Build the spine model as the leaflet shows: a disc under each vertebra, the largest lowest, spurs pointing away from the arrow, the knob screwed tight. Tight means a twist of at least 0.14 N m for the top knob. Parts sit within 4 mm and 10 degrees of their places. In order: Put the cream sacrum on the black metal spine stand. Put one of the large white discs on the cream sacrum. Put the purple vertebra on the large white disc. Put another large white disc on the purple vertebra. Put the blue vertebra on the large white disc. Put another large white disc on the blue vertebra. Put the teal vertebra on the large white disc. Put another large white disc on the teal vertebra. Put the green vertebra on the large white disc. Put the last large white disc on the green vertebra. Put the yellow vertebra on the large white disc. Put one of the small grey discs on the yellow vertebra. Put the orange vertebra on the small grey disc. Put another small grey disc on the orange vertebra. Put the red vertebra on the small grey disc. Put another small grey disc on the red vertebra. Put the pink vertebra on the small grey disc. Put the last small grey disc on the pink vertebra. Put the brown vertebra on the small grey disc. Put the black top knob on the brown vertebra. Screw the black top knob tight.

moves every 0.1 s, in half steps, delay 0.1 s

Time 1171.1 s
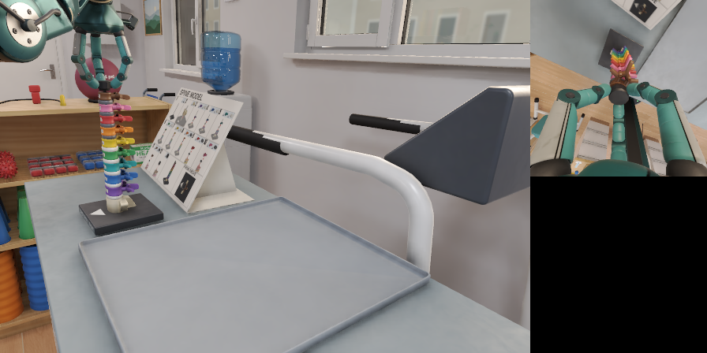C518 R420511442499600500552500414027t500478652i520511653m482510653e417489374

R499500498499530498500
R500500500499530498500
R500498500500530500500
R501498497500530500500
R502500499500526500500
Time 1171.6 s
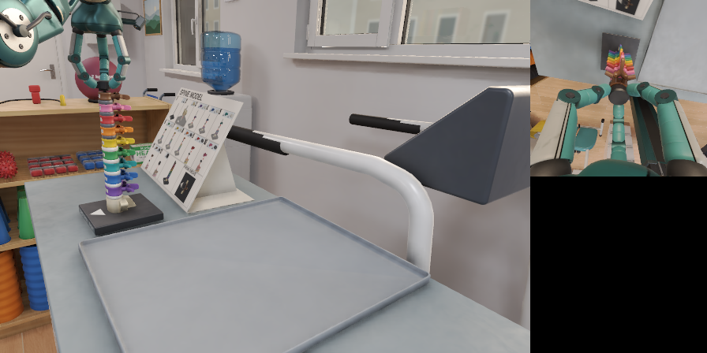C518 R420511443500600499526500403027t500478652i520511652m482511652e414491373

R500500500500520500500
hold
R501498497502504499500
hold
R500500500
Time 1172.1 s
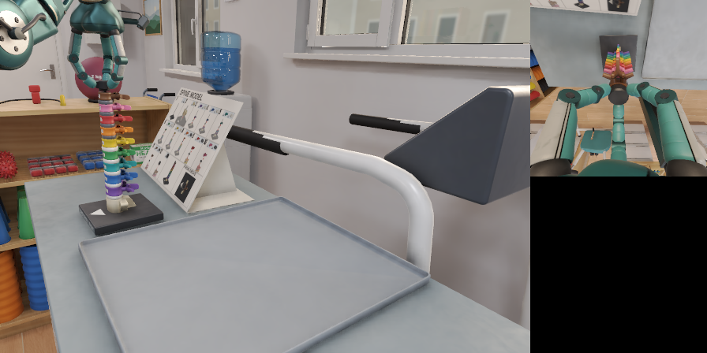C518 R420511443499600500511500401028t500477652i519511652m482511652e413492372

hold
hold
Rt500502499i498499499m502499499
Rt500501500i500500501m500500501
Rt500499500i501501500m499501500
Rt500498500i501501500m499501500
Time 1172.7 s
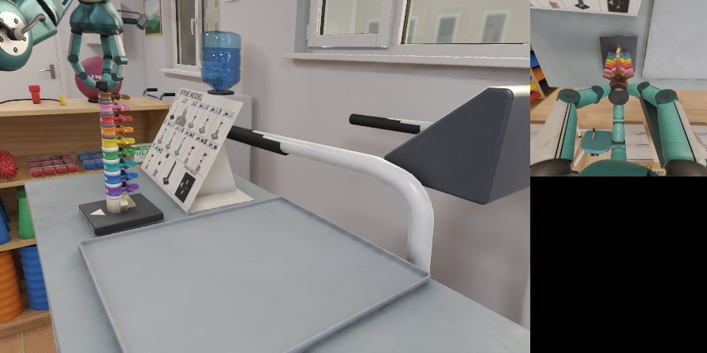C518 R420511443500600500511500401029t500477653i520512653m481511653e413492372

Rt500497499i502501499m498501499
Rt500497500i503502500m497502500
Rm497502500
hold
R500500500500496500500t500499500
R500500500500488500500
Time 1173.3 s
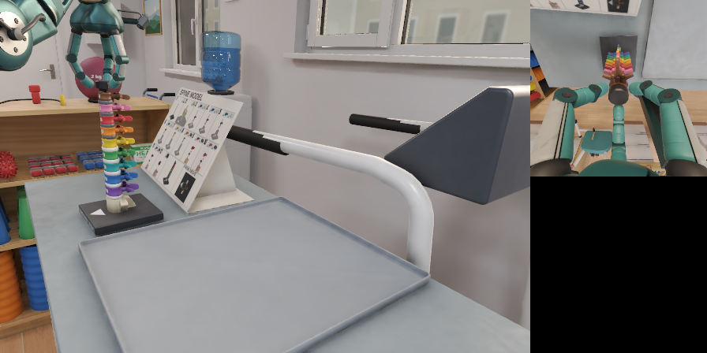C518 R420511443500600500511500401036t500473652i523513653m477513653e413492372

R500498500500478500500
R502498499500470500500
R502500499500466500500
R502500499500464500500
R500500500500462500500
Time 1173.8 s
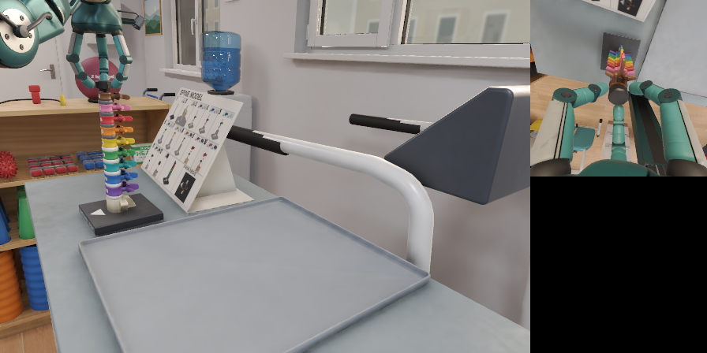C518 R420511442500600500535500406037t500473652i523514653m477513653e415491373

R500498500500462500500
R499500498498464501500
R500500500500464500500
R500500500500464500500
R500500500500464500500
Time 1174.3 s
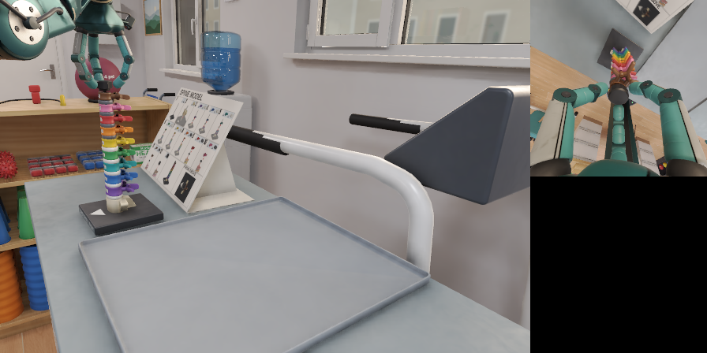C518 R420511442500600500564500423037t500473652i523514653m477513653e418488375

R500500500500462500500
R500498500501462502500
R500498500499464503500
R502500499498464501500
R502500499500468500500
